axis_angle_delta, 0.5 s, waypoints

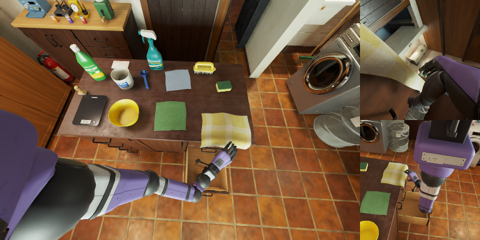R 468 177 579, 56 63 -54, 36 40 84, 74, tips 15 3 122, 21 92 122, 4 92 123, -13 93 119, -28 92 103. Base. Camera 197 56 1308, -2 36 -93, 100 6 0

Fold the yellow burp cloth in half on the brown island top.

position: 0.8 2.6 0.8; rotation: 0.00 0.88 -0.48 0.2; gripper: 7.4; thumb: 0.0 0.0 0.0; index: 0.0 -0.1 0.0; middle: 0.0 0.0 0.0; ring: 0.0 -0.1 0.0; little: 0.0 0.0 0.0
